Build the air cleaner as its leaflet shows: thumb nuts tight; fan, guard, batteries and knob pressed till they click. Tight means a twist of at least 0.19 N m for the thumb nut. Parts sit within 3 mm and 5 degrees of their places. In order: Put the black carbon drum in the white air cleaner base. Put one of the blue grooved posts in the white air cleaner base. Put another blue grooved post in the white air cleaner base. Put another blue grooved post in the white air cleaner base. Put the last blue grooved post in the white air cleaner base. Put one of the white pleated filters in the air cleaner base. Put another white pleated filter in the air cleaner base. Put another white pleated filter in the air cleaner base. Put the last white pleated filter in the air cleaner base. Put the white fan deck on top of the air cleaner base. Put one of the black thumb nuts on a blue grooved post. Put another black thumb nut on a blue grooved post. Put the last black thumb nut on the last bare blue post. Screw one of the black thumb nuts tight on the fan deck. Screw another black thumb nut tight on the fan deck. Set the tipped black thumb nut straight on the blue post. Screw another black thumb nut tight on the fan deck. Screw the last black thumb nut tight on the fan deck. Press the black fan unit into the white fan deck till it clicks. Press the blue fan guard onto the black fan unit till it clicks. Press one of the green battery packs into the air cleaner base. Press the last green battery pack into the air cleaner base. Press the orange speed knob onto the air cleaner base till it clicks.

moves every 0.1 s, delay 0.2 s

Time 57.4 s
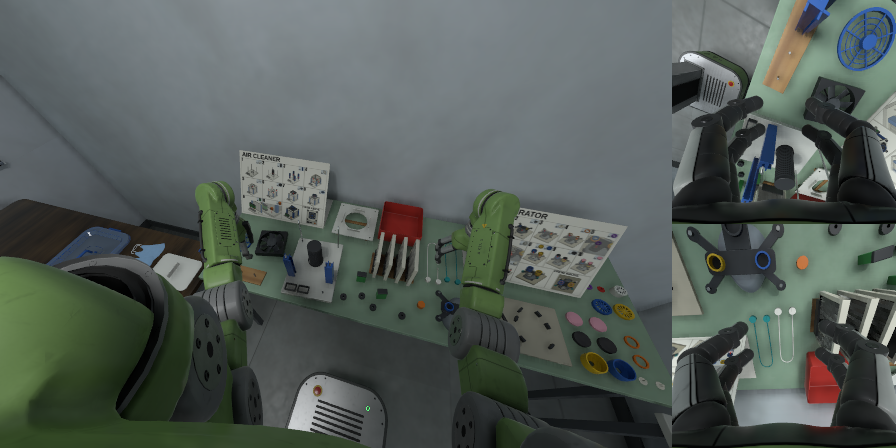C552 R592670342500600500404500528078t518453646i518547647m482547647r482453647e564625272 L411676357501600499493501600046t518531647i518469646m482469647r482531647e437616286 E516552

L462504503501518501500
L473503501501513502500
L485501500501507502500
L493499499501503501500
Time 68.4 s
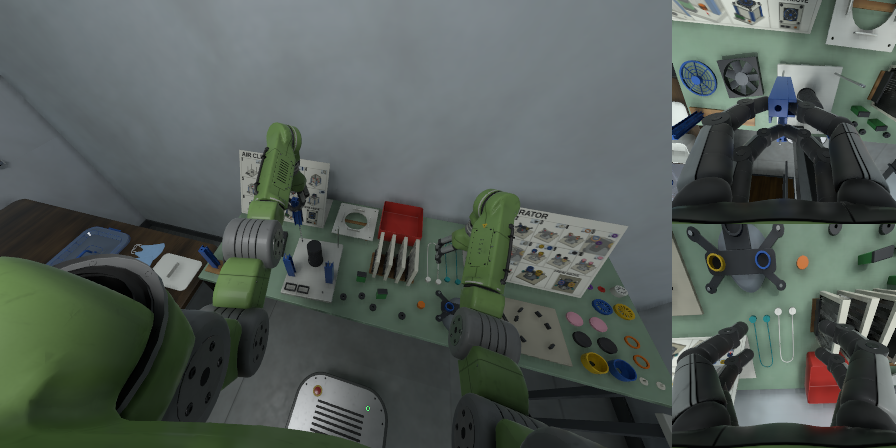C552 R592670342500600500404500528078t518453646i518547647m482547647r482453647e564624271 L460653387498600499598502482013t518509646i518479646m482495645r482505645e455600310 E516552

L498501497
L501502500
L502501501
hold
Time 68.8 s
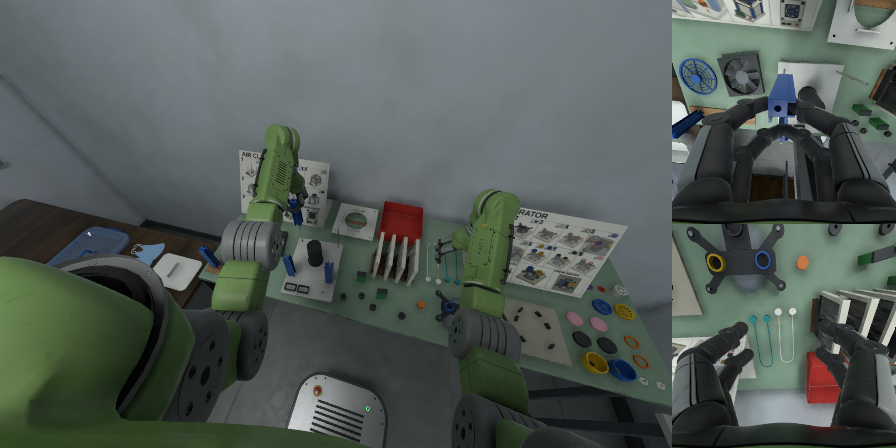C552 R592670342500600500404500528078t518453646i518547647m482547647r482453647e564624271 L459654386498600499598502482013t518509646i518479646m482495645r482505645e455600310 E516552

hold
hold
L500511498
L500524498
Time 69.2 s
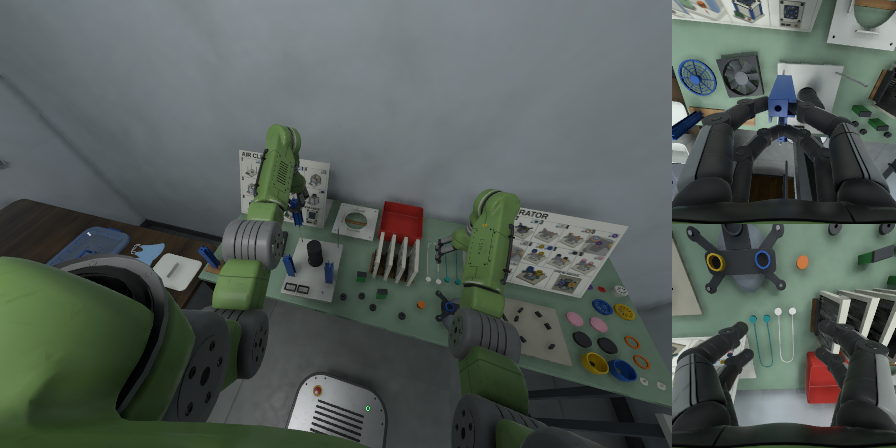C552 R592670342500600500404500528078t518453646i518547647m482547647r482453647e564624271 L459654387498600499598502482013t518509646i518479646m482495645r482505645e455600310 E516552

L500534498
L499536499e500513500
L499538499
L500538499
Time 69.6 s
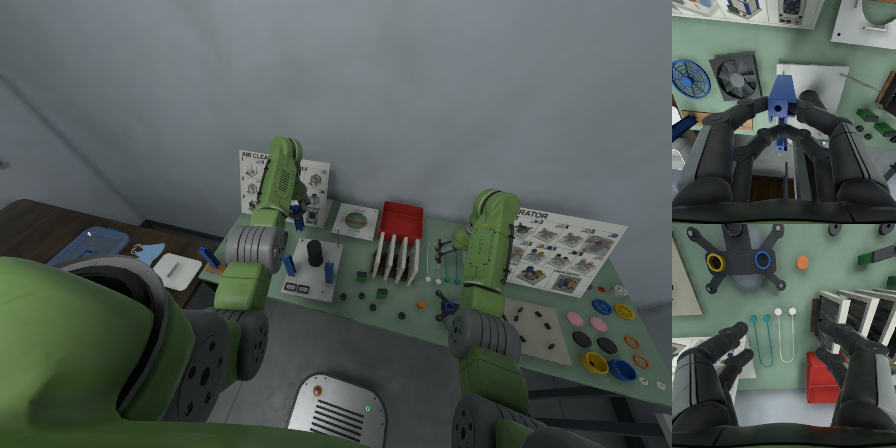C552 R592670342500600500404500528078t518453646i518547647m482547647r482453647e564624271 L459667387498600499598502482013t518509646i518479646m482495645r482505645e455606310 E516552

L500536498
L499532498
L499524499
L499517499
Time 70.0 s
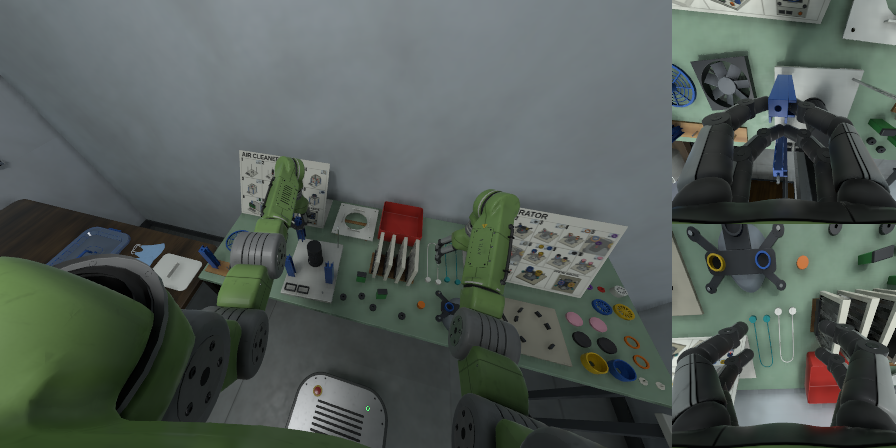C552 R592670342500600500404500528078t518453646i518547647m482547647r482453647e564624271 L459682386498600499598502482013t518509646i518479646m482495645r482505645e455612310 E516552

L499509499
hold
hold
hold
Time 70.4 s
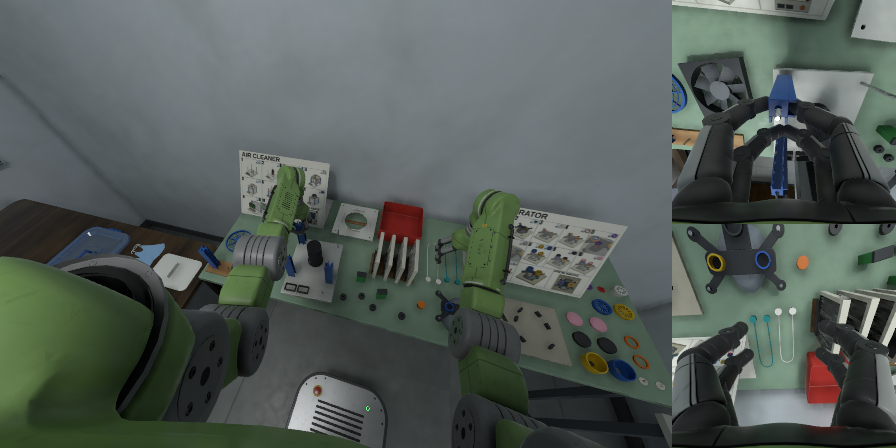C552 R592670342500600500404500528078t518453646i518547647m482547647r482453647e564624271 L459687387498600499598502482013t518509646i518479646m482495645r482505645e455614310 E516552

Lt500489494i500516494m500515492r500485492
Lt500499500i500501500m500501500r500499500
Lt500501500i500499500m500499500r500501500
Lt500501500i500498500m500499500r500501500
Lt500501499i500498500m500499499r500501499
Lt500502500i500498500m500498500r500502500
Lt500510500i500492500m500487500r500512500
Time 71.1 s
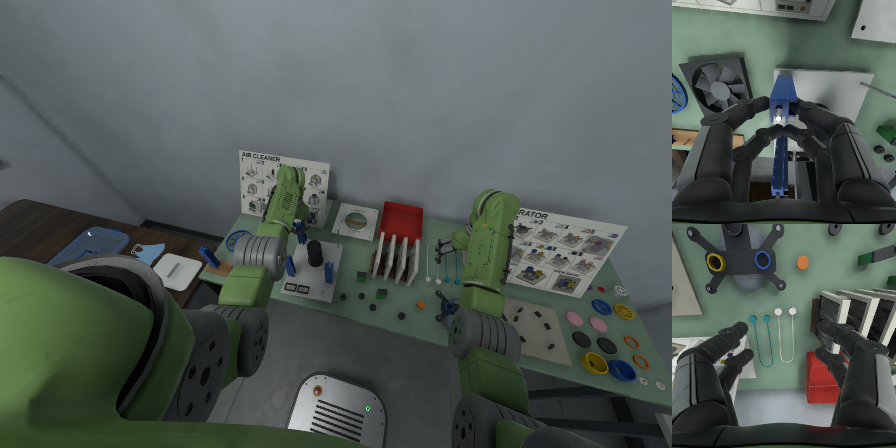C552 R592670342500600500404500528078t518453646i518547647m482547647r482453647e564624271 L459687387498600499598502482019t518512646i518477646m482493646r482508646e455614310 E516552

Lt500518500i500487500m500481501r500518501
Lt500522499i500485500m500480500r500520501
Lt500513499i500491500m500487500
Lt500502500i500497500m500493500
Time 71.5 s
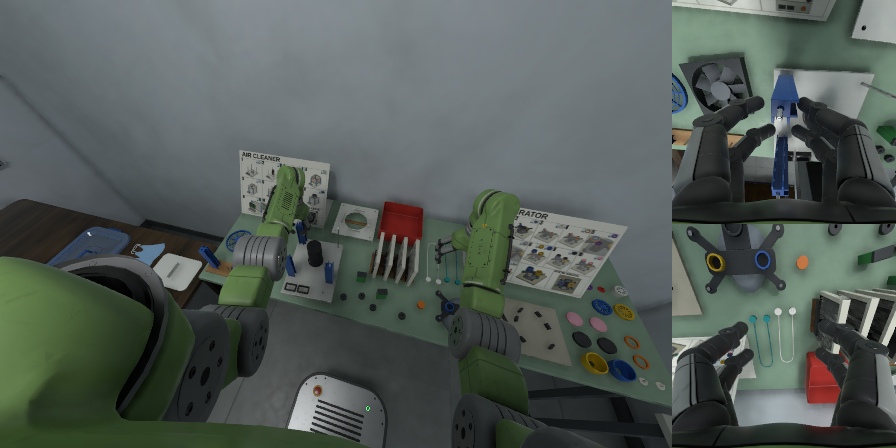C552 R592670342500600500404500528078t518453646i518547647m482547647r482453647e564624271 L459687387498600499598502482048t518529646i518465646m482476646r482524646e455614310 E516552

Lt500497501i500501500
Li500503500
Li500504500
Li500505500
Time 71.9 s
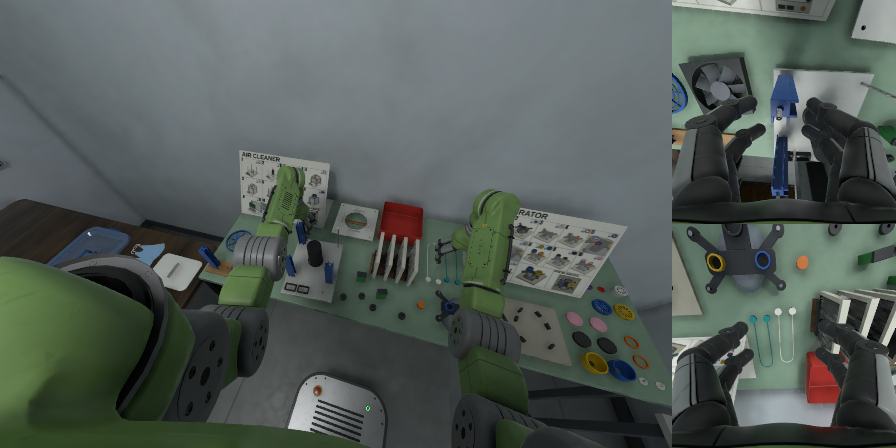C552 R592670342500600500404500528078t518453646i518547647m482547647r482453647e564624271 L459687387498600499598502482052t518531646i518463646m482469646r482530647e455614310 E516552

Li500505500
hold
hold
L500486498
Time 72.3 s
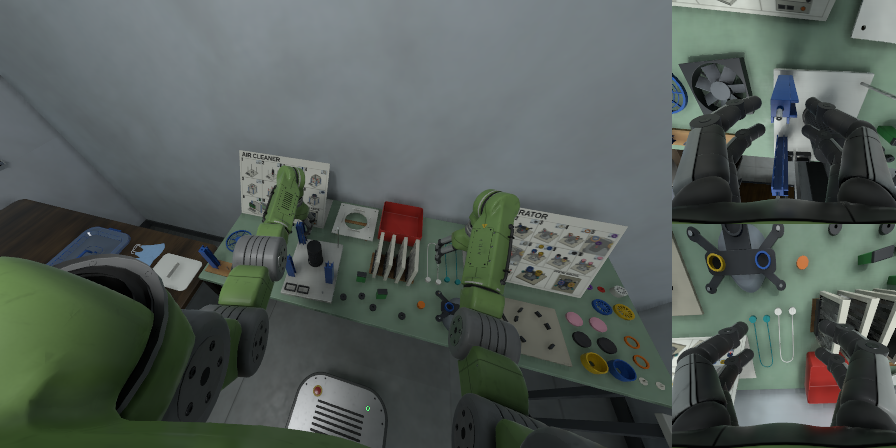C552 R592670342500600500404500528078t518453646i518547647m482547647r482453647e564624271 L459687387498600499598502482047t518531647i518468646m482469646r482531647e455614310 E516552

L497472497500498500500
L486463495500493500500
L474465491500487500500
L461477487500480500500
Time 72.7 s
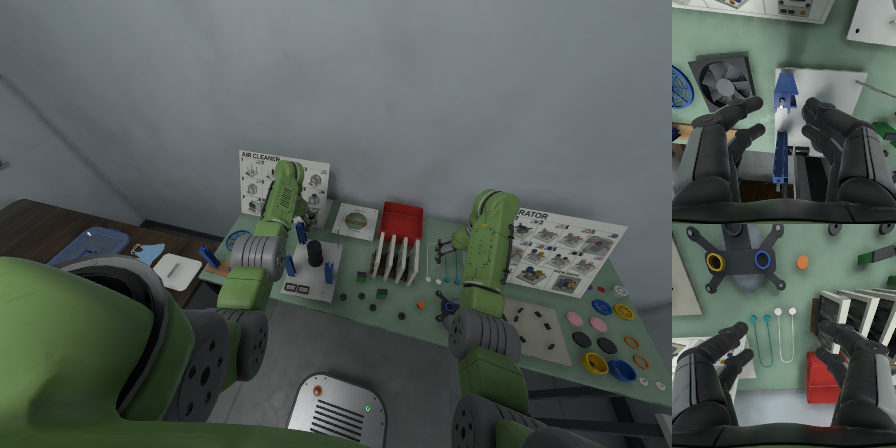C552 R592670342500600500404500528078t518453646i518547647m482547647r482453647e564624271 L455676386498600500599502488046t518531647i518469646m482469646r482531647e454611308 E516552

L452492484500476500500
L448502484500474500500
L448504484500474500500
L449505484500474500500
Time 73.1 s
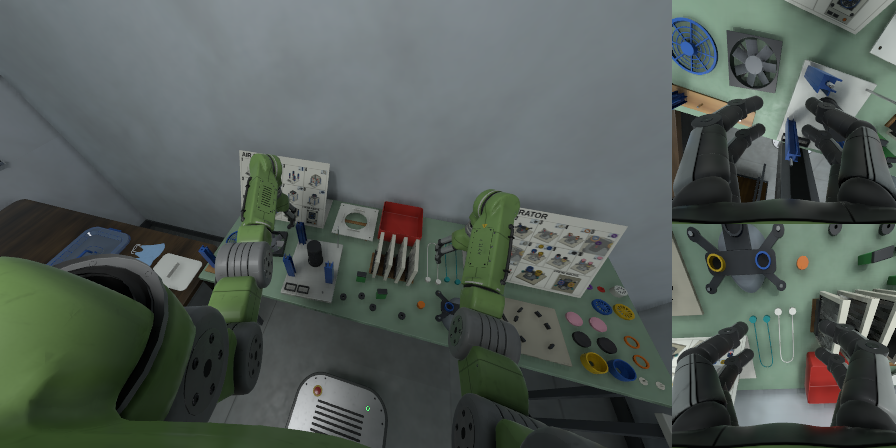C552 R592670342500600500404500528078t518453646i518547647m482547647r482453647e564624271 L439673381499600500599501517046t518531647i518469646m482469646r482531647e446612304 E516552

L449504484500474500500
L449504483500474500500
L449504483500474501500
L450505483500474501500
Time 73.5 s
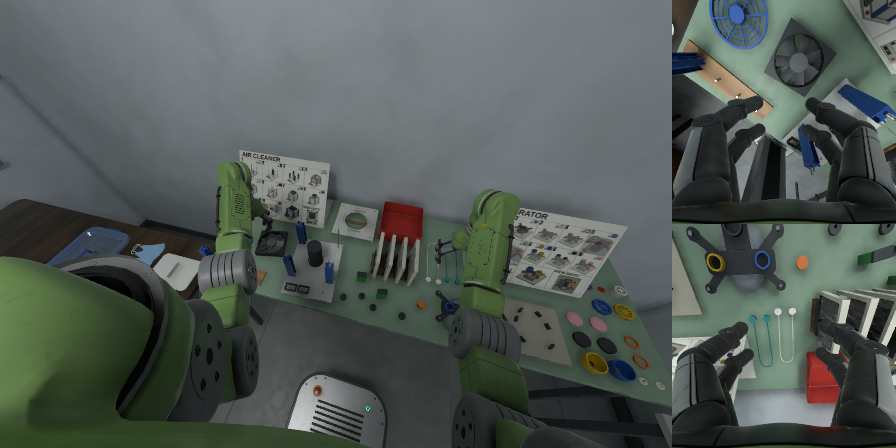C552 R592670342500600500404500528078t518453646i518547647m482547647r482453647e564624271 L415675374500600500583500556046t518531647i518469646m482469646r482531647e438615300 E516552

L450504484500474500500
L449504484500474500500
L450503485500474501500
L453503485501476501500
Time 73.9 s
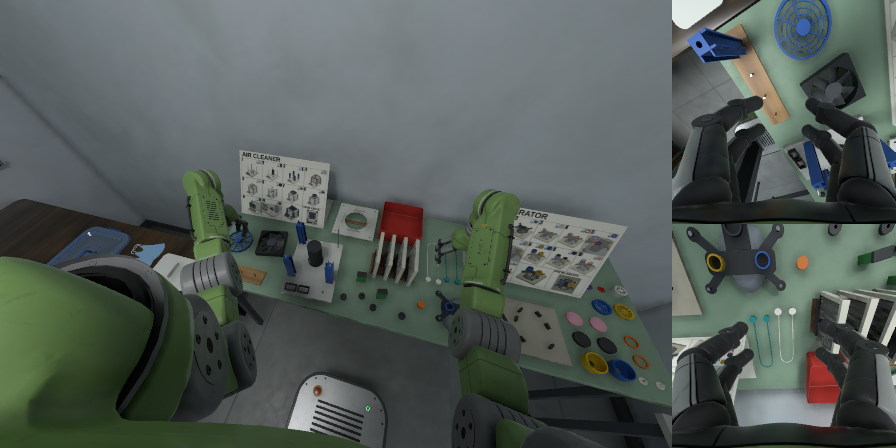C552 R592670342500600500404500528078t518453646i518547647m482547647r482453647e564624271 L397677369500600500560500580046t518531647i518469646m482469646r482531647e430616299 E516552

L459503486501479500500
L468502489500484500500
L478501492500488501500
L488500495500493501500
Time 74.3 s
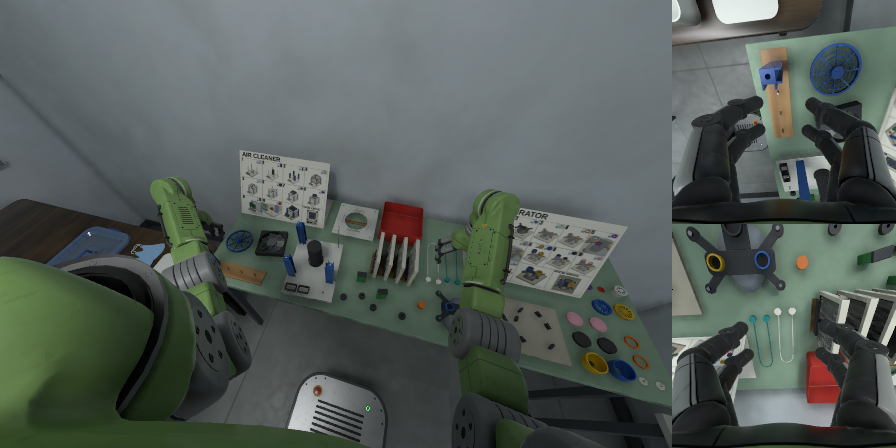C552 R592670342500600500404500528078t518453646i518547647m482547647r482453647e565624271 L379679364501600500533500594046t518531647i518469646m482469646r482531647e421616299 E516552

L495499497
hold
hold
L501499498
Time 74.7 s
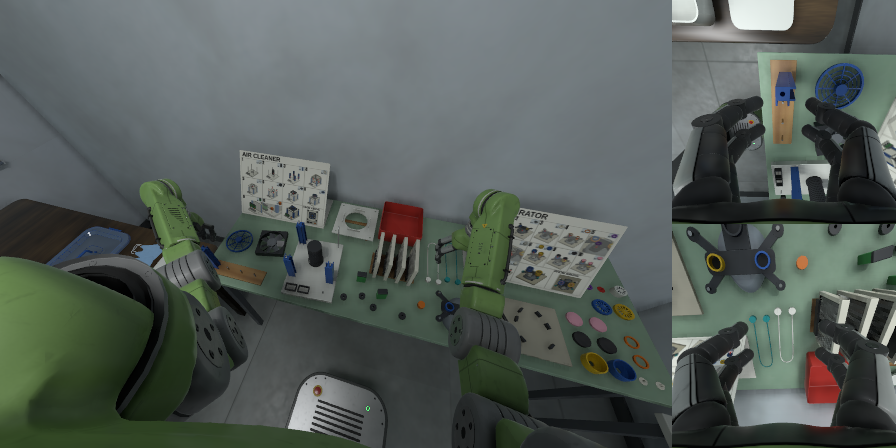C552 R592670342500600500404500528078t518453646i518547647m482547647r482453647e565624271 L376679363500600500527500596046t518531647i518469646m482469646r482531647e420615299 E516552

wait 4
L501499499
L502499499
hold
hold
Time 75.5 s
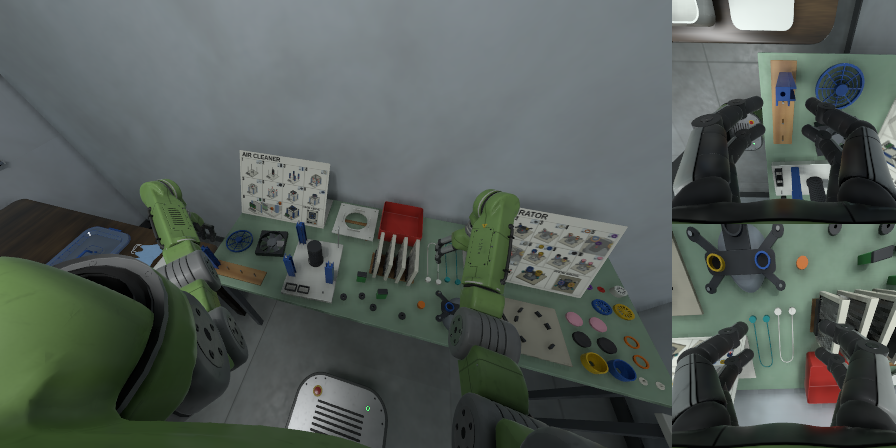C552 R592670342500600500404500528078t518453646i518547647m482547647r482453647e565624271 L376679363500600500527500596046t518531647i518469646m482469646r482531647e420615299 E516552

L501498499
hold
L501501499500499500500
L500511499
L499521499
L499524499
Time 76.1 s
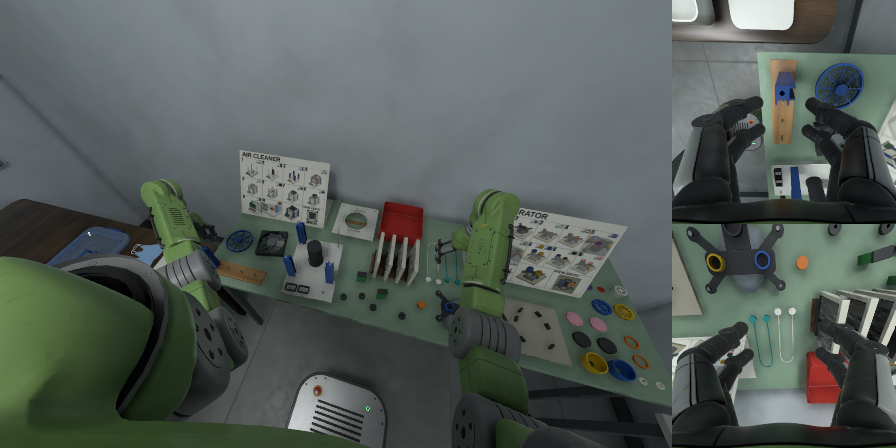C552 R592670342500600500404500528078t518453646i518547647m482547647r482453647e565624271 L376681363500600500526500596046t518531647i518469646m482469646r482531647e420616299 E516552

L500522499
L500512499
L501504498
hold
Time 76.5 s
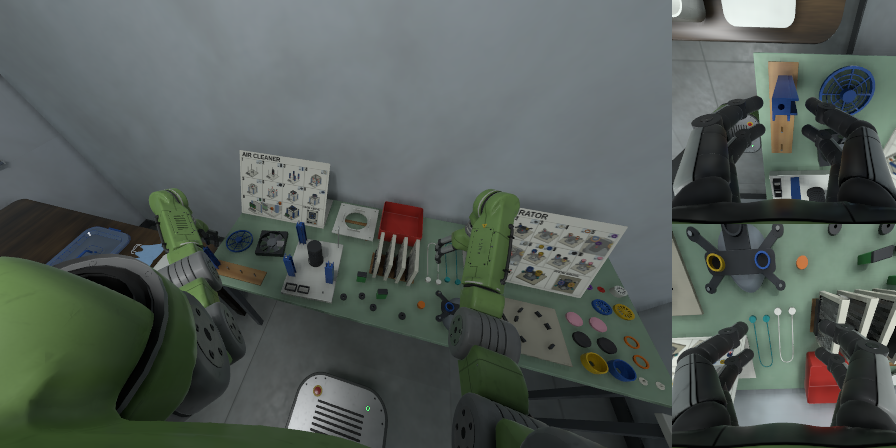C552 R592670342500600500404500528078t518453646i518547647m482547647r482453647e565624271 L376690363500600499526501596046t518531647i518469646m482469646r482531647e419618300 E516552

hold
Lt500497500i500503500m500502500r500497500
Lt500495500i500505500m500505500r500495500
Lt500495500r500495500
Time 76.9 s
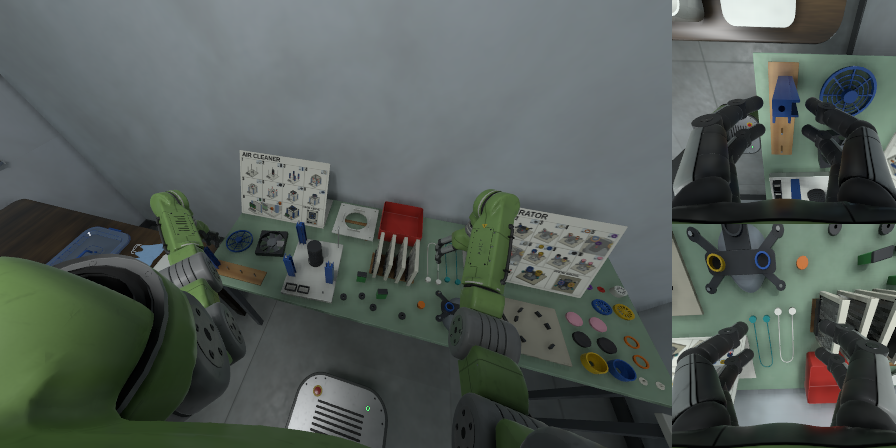C552 R592670342500600500404500528078t518453646i518547647m482547647r482453647e565624271 L375690363500600500526500596045t518530647i518469646m482470646r482530647e419619300 E516552

Lt500495500i500505500m500505500r500495500
Lt500495500i500505500m500505500r500495500
Lt500495500i500505500m500505500r500495500
Lt500495500i500505500m500505500r500495500
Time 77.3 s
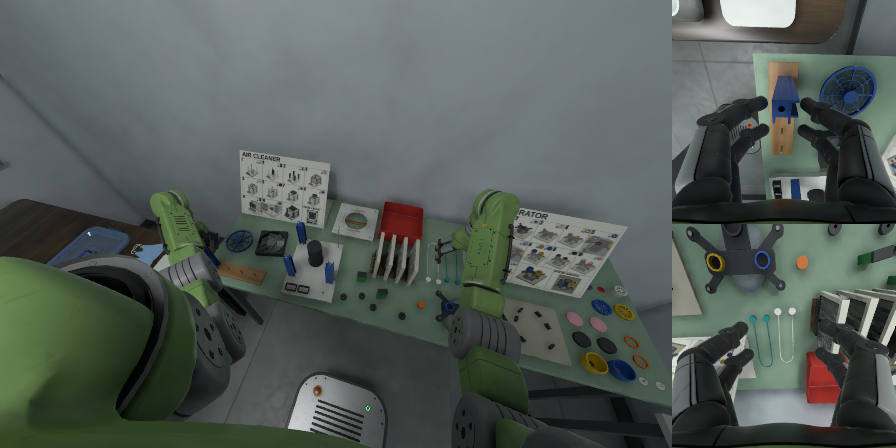C552 R592670342500600500404500528078t518453646i518547647m482547647r482453647e565624271 L376690363500600500526500596032t518523647i518475646m482476646r482524647e419619299 E516552

Lt500495500i500505500m500505500r500495500
Lt500495500i500505500m500505500r500495500
Lt500495500i500505500m500505500r500495500
Lt500495500i500499500m500505500r500495500
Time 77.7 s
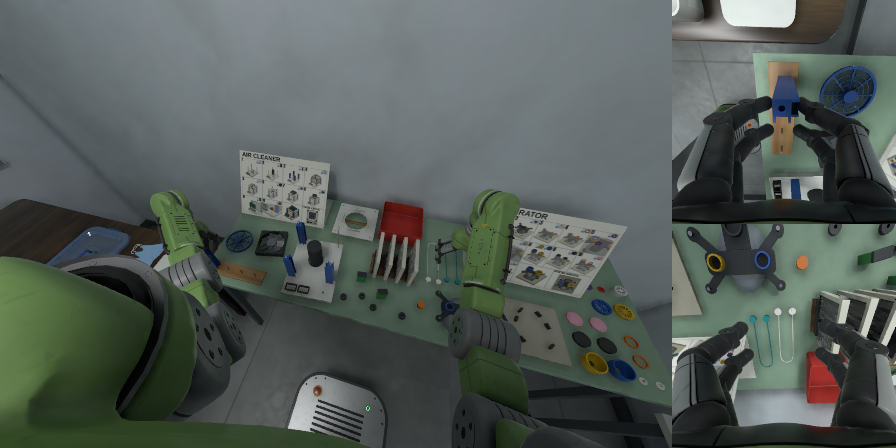C552 R592670342500600500404500528078t518453646i518547647m482547647r482453647e565624271 L376690363500600500526500596021t518518647i518481647m482482646r482518647e419619299 E516552

Lt500494500i500499500m500505500r500495500
Lt500494500m500505500r500495500
Lt500494499m500505500r500495500
Lt500499499m500505500r500495500
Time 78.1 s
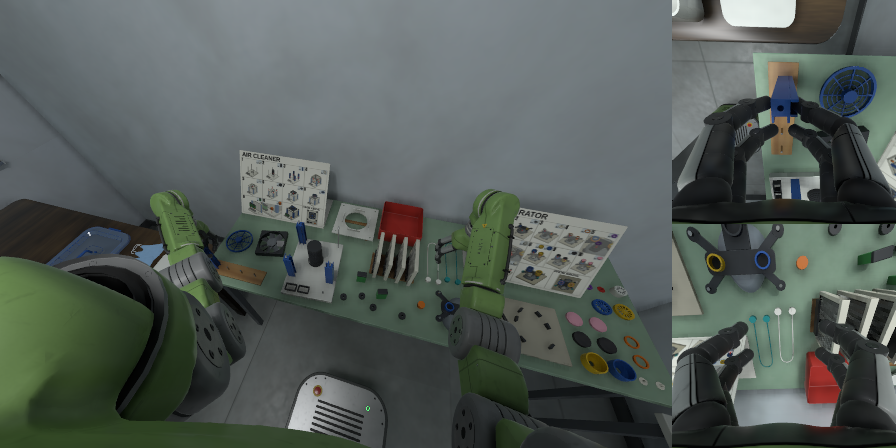C552 R592670342500600500404500528078t518453646i518547647m482547647r482453647e565624271 L376690363500600500526500596018t518512647i518479647m482487647r482512647e419619300 E516552

L501496498m500505500r500495500
L501490499m500505500r500495500
L500479499t500495498i500507498m500505498r500495498
L500471499t500486494i500519493m500516491r500484491
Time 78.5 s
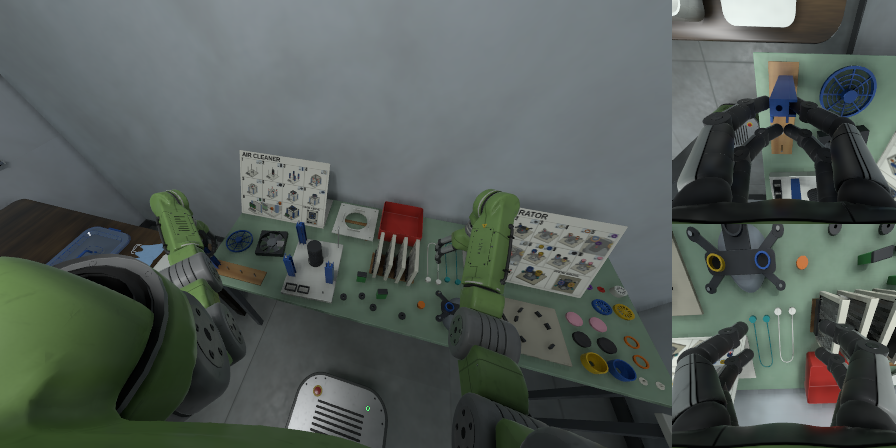C552 R592670342500600500404500528078t518453646i518547647m482547647r482453647e565624271 L376689363500600500526500596018t518513647i518478647m482493647r482507647e419618299 E516552

L501467498t500478489i500530486m500526483r500473483
L501469498t500477488i500533484m500528482r500471481
L501480499m500528482
Li500533484
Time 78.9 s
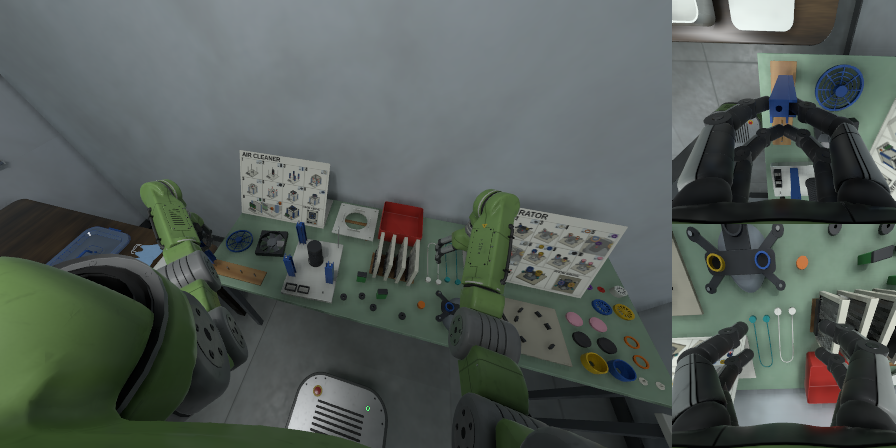C552 R592670342500600500404500528078t518453646i518547647m482547647r482453647e565624271 L376677363500600500526500596014t518510646i518480647m482495645r482505646e420615299 E516552

hold
hold
L507487500500494500500
L516477501501487500500
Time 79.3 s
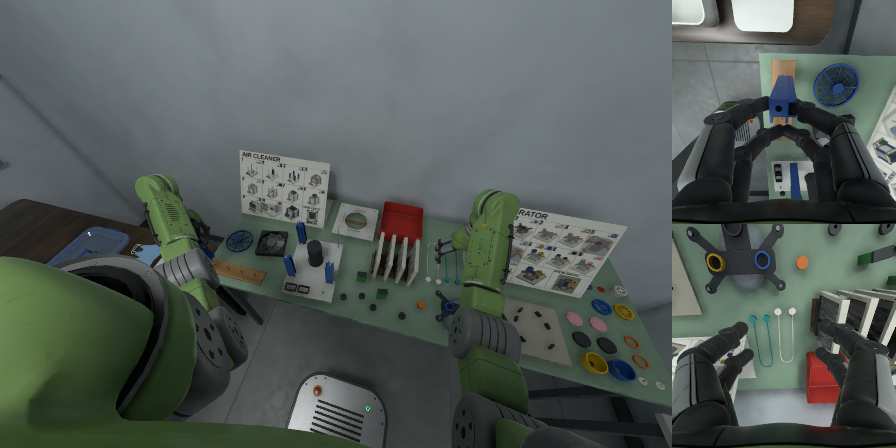C552 R592670342500600500404500528078t518453646i518547647m482547647r482453647e565624271 L376675363500600500526500596013t518509646i518480647m482495645r482505645e419614299 E516552

L530476503501478500500
L541484505500470500500
L547488507500465500500
L547489507500464500500
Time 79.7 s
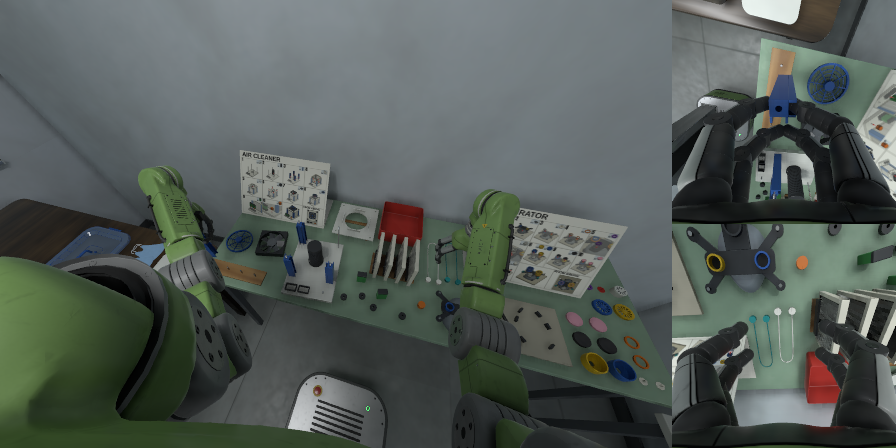C552 R592670342500600500404500528078t518453646i518547647m482547647r482453647e565624272 L386667365500600501498499600013t518509646i518480647m482495645r482505645e425614298 E516552

L546489507500464499500
L546489507500464499500
L545489507500465499500
L546488507500465499500
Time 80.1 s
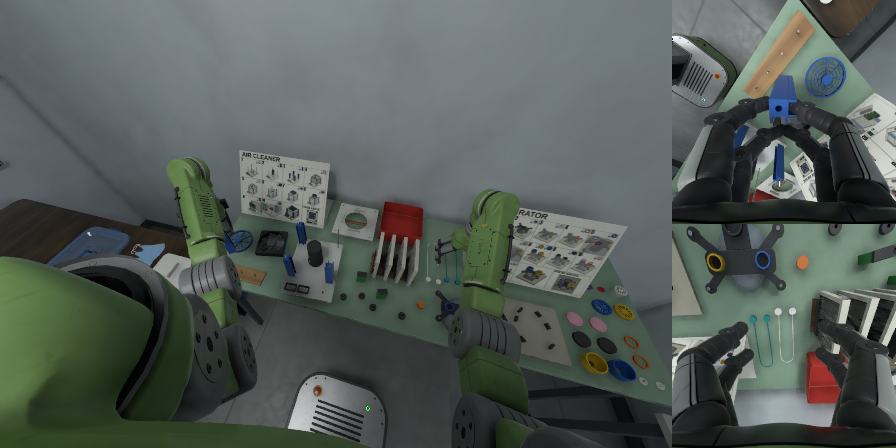C552 R592670342500600500404500528078t518453646i518547647m482547647r482453647e564624271 L407663368499600501443499582013t518509646i518480647m482495645r482505645e433617297 E516552

L546489507501465499500
L546489507501465499500
L546489506500465499500e517498506
Re500499501 L546488507500464498500e517492506
